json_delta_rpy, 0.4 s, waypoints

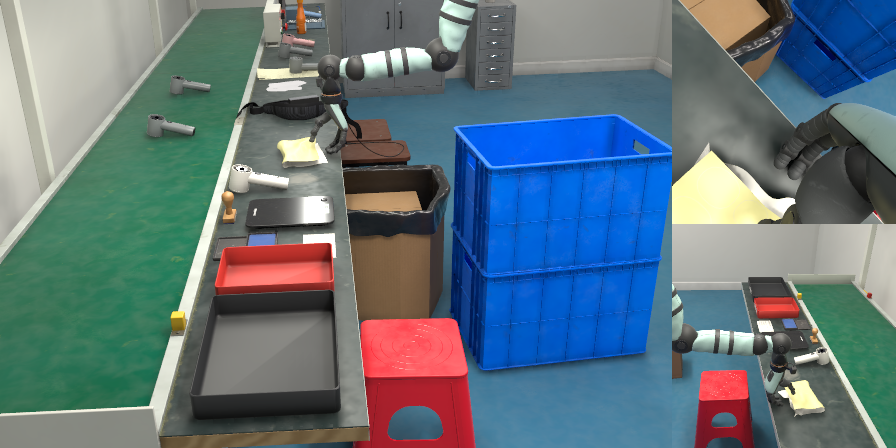R 470 -25 38, 60 11 -80, -78 -15 -61, 46, tips 15 16 124, 23 77 126, 5 77 126, -13 77 122, -34 77 109. Base. Camera 463 2209 792, -1 -91 -42, -100 3 -4

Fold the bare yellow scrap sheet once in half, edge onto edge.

{"arm": {"position": {"x": -34.5, "y": -1.3, "z": 19.9}, "rotation": {"roll": -0.2, "pitch": 0.0, "yaw": 0.0}, "thumb": {"thumb_x": 0.2, "thumb_y": -0.3, "thumb_z": -0.1}, "index": {"index_x": -0.3, "index_y": 0.2, "index_z": 0.0}, "middle": {"middle_x": 0.0, "middle_y": 0.2, "middle_z": 0.0}, "ring": {"ring_x": 0.3, "ring_y": 0.3, "ring_z": -0.1}, "little": {"little_x": 0.0, "little_y": 0.2, "little_z": -0.1}}, "base": {"forward": 0.0, "left": -0.2, "turn_left": 0.0}}
